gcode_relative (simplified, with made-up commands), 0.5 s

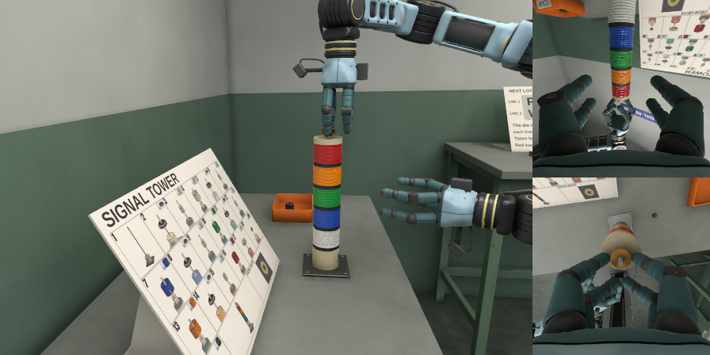R 506 -118 311, 0 0 -100, -15 -99 0, 27, tips 19 -22 131, 19 21 131, -19 9 127, -19 -9 127. L 397 -51 189, 88 -48 0, 48 88 0, 76, tips 19 46 131, 19 -46 131, -19 -46 131, -19 46 131. Base. Camera 551 650 407, 13 -96 -25, -99 -13 -2

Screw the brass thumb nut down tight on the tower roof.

T1 G91 G1 X10.3 Y-16.3 Z0.1 A0.1 B0.0 C64.0 S32.7
T1 M100 (thumb) 0.0 0.4 0.0
T1 M100 (index) 0.0 1.4 0.1
T1 M100 (middle) 0.0 11.8 3.6
T1 M100 (ring) 0.0 -11.1 2.5
T2 G91 G1 X0.0 Y0.0 Z0.0 A0.0 B0.0 C0.0 S76.2
